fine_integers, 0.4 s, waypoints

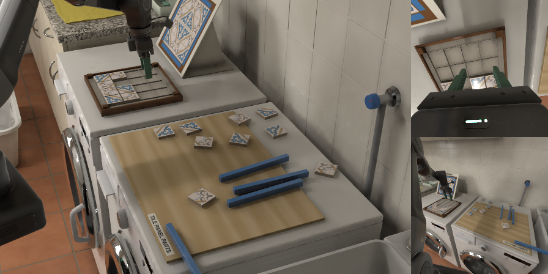R 676 229 91, 6 -2 -100, -36 -93 0, 62. Base. Camera -176 -1273 928, 49 69 -54, 81 -59 -1
67568,22929,9051,30767,-5706,1054,6200,0,0,0

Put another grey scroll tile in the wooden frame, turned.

71233,7817,9180,29821,-7923,2577,6200,-2,1,-1
